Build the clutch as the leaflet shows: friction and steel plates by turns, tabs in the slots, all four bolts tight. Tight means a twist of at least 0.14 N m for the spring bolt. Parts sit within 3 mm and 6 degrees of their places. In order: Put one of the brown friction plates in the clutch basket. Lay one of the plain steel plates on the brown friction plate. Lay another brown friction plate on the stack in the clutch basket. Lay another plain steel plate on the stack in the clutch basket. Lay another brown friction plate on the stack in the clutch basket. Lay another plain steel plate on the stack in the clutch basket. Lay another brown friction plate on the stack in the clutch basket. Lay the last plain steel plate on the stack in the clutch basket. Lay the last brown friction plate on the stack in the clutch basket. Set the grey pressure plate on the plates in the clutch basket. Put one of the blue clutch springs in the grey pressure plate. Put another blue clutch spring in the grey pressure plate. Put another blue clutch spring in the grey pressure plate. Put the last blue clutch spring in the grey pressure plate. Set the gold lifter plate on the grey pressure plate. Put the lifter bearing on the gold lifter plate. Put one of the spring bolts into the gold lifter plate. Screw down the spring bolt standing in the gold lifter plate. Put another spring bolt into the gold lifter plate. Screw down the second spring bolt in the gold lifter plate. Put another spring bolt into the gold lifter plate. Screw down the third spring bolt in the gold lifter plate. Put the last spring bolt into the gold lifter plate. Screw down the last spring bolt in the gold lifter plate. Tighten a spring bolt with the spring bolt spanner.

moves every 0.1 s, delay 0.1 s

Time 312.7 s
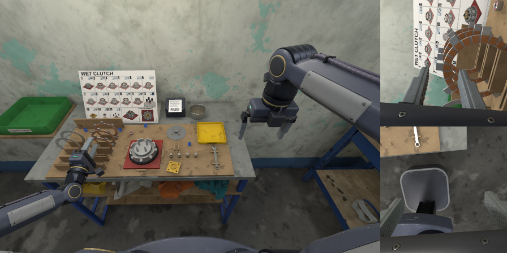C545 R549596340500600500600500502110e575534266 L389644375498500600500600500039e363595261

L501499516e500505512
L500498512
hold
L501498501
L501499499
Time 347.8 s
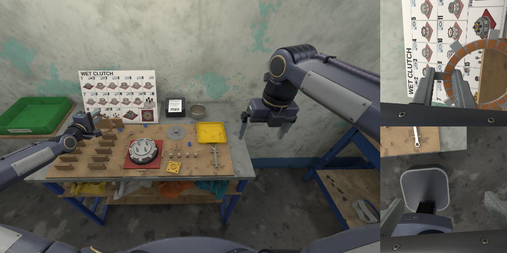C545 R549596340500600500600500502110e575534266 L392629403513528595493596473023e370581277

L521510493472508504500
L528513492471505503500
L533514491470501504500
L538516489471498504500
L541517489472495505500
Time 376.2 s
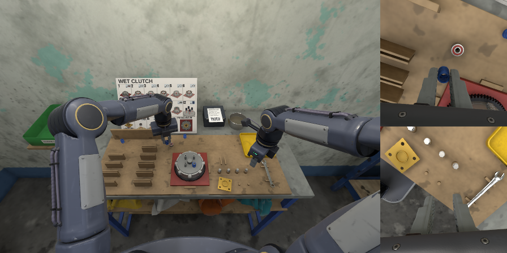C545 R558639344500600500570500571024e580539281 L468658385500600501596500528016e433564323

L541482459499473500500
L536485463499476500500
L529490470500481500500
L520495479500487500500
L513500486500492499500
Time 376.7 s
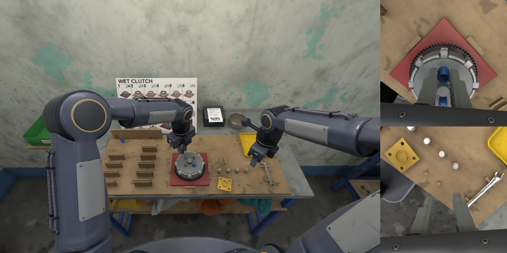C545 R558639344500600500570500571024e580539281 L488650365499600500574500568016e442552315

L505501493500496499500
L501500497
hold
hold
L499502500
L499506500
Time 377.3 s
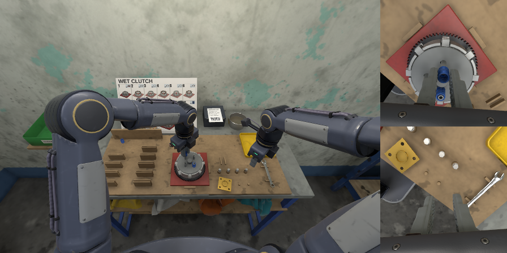C545 R558639344500600500570500571024e580539281 L491651362500600500570500571016e444551313

L499510500
L499513499
L499513499
L499509499500500500515
L499504499500500500509
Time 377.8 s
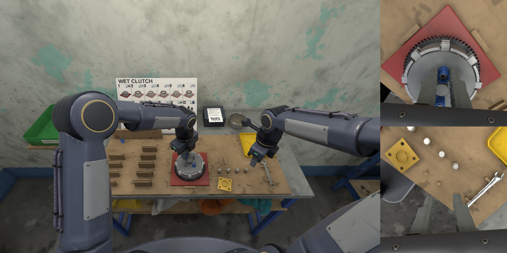C545 R558639344500600500570500571024e580539281 L491656363500600500570500571016e445553316

L500501499
L500500499
hold
hold
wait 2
L499482499
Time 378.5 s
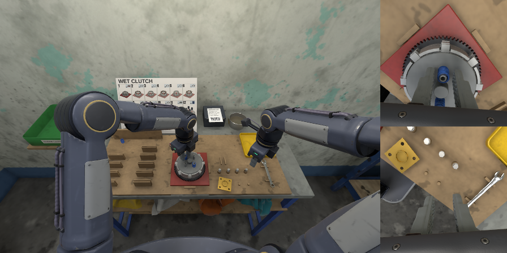C545 R558639344500600500570500571024e580539281 L491657363500600500570500571025e446554316

L497467500
L483466506500504500500
L466478512500509500500
L451493519500513500500
L443503522500515500511e468509505
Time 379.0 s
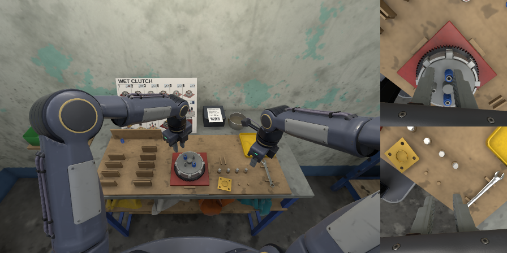C545 R558639344500600500570500571024e580539281 L482645366500600500576500565025e440550312

L439510524500516500500e467513507
L440513523500516500500e470515508
L441515523500516500500e473517508
L439515524500516501500e473520509
L440516524500516501500
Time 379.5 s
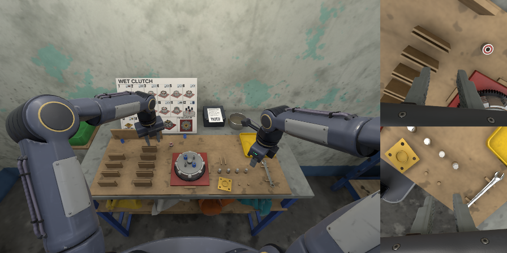C545 R558639344500600500570500571024e580539281 L451652379501600500591500541036e424556315

L441515523501516500500
L441515523501516500500
L442515522501516500500
L445515522500515501500
L451514519500513501500
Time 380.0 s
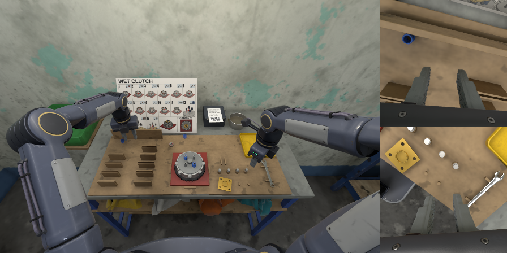C545 R558639344500600500570500571024e580539281 L420660391501600500599499513036e412569319

L464513514501510500500
L478511508501506500500
L491506503
L498502500500501501500
hold
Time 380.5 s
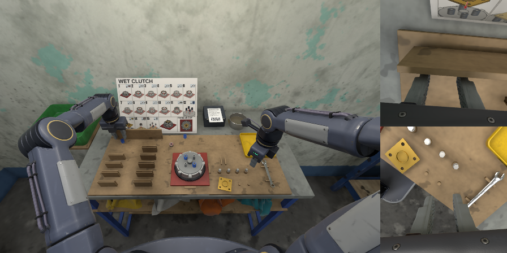C545 R558639344500600500570500571024e580539280 L406666397500600500600500501036e407580323

L501499499
L500500499
L501506499
L502512499
L502513499
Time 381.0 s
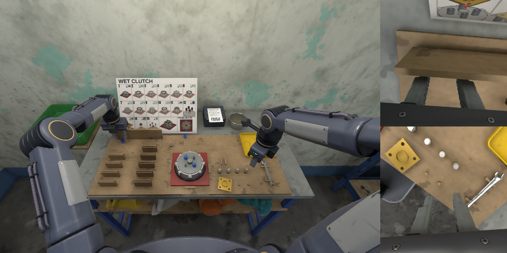C545 R558639344500600500570500571024e580539281 L407667397500600500600500500036e407580324

L501509499
L500505498
L500501498
hold
L500498499500500500473
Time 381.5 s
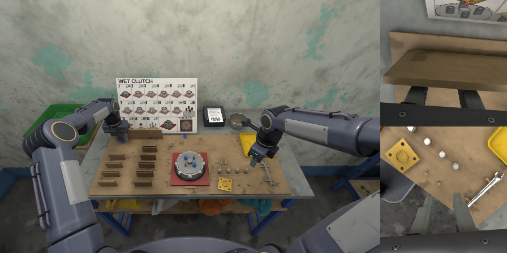C545 R558639344500600500570500571024e580539281 L407671397500600500600500500036e407582324

hold
hold
L501500499
hold
hold
hold
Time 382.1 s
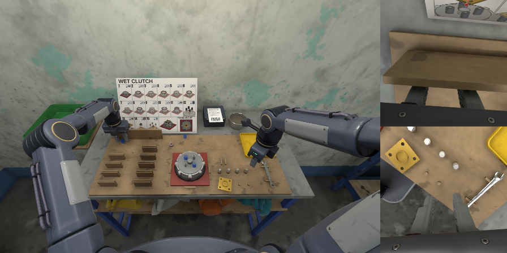C545 R558639344500600500570500571024e580539281 L407671397500600500600500500035e407582324

hold
hold
L500499499501500500494
hold
hold
hold
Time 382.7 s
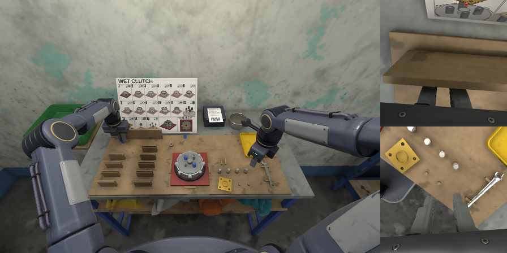C545 R558639344500600500570500571024e580539281 L407671397500600500600500500015e407582324

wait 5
L508486495500502500500
L517474490500504500500
L533471483500508500500e504473488
L545478476499512500500
L552484472500514500500
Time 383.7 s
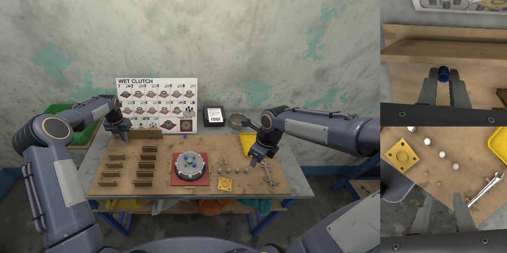C545 R558639344500600500570500571024e580539280 L412665394500600501600500496015e408574321

L556486470500515500500
L557489469499515500500
L557489469499515500500
L555490469500515499500
L556489470500515499500e514488496
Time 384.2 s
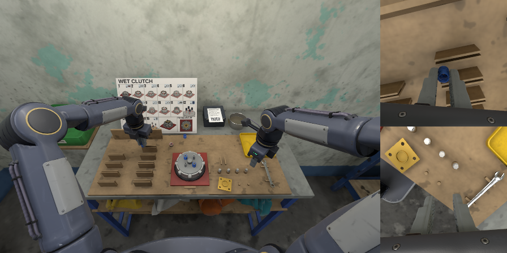C545 R558639344500600500570500571024e580539281 L442657379499600500595501468015e415561315

L557489469500515500500
L556490470499515500500
L556490470499515500500
L556490469500515499500
L548492473500513500500
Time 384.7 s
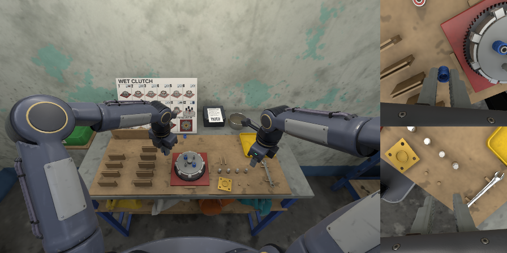C545 R558639344500600500570500571024e580539281 L472652363500600500583500444015e425555314

L540494478500511500500
L529498484500508500500
L517502489500505499500
L508502494
hold
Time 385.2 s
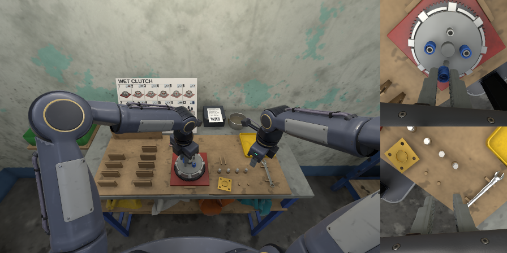C545 R558639344500600500570500571024e580539281 L491650353500600500572500430015e434553315

hold
hold
L498502499
L497506499
L498510499e499507506
L499513499
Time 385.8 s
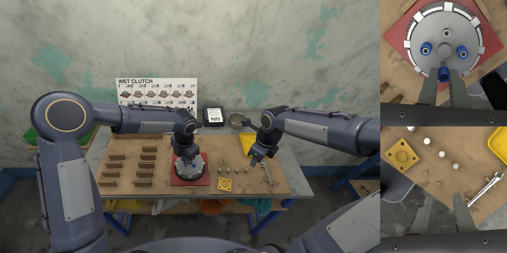C545 R558639344500600500570500571024e580539281 L491651353500600500571500430015e434554315

L499513499
L499510499500500500514
L500506499500500500509
hold
hold
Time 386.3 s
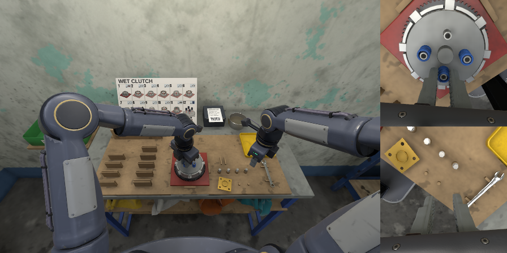C545 R558639344500600500570500571024e580539281 L491657353500600500571500430015e434556318

hold
hold
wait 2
L499487499
L499475501
L499477512
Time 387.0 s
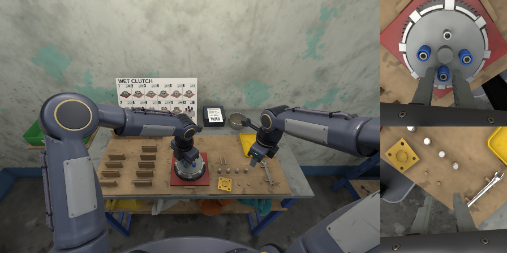C545 R558639344500600500570500571024e580539281 L491655353500600500571500430024e434556317

L499487525500500500512
L498500540
L497509549
L497515554
L498517554
